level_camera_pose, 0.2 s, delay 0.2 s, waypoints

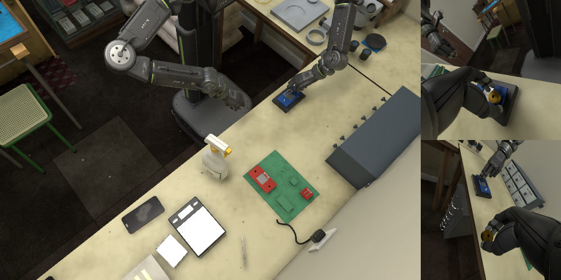R 90 995 622, 0 100 0, 100 0 -6, 18, tips 13 23 104, 19 54 105, 5 53 105, -9 36 47, -18 35 43. L 367 1034 734, 1 100 0, 99 -1 11, 38, tips 12 -14 104, 20 -65 105, 5 -64 106, -8 -34 55, -18 -33 50. Base. Camera 1903, 0 90 43, 100 0 0
R522749406500600500600500494018t500500500i500500500m500500500r500500500l500500500 L592758434501600500599499511038t500500500i500500500m500500500r500500500l500500500 B500500500

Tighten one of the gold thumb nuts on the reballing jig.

R522749406500600500600500494004t501512497i499493498m501496499r501499500l501499501 L592758434500600500582500557037t499500500m500499500
